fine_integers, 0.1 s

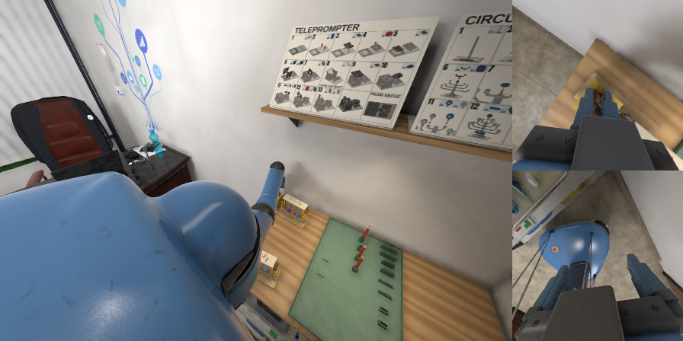R 227 -215 848, 0 0 -100, 0 -100 0, 94. L 574 701 908, 22 25 -94, 76 -65 0, 17. Base. Head 60 35. Camera 74 77 1610, 41 71 -57, 87 -50 0
22728,-21465,84765,31407,1,-35,9400,57409,70139,90823,-26895,-12453,-4650,1749,0,0,0,10486,6111

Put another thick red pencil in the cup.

22708,-21467,84780,31409,1,-30,9400,57424,70151,92285,-26905,-12458,-4638,2654,0,1,0,10486,6115
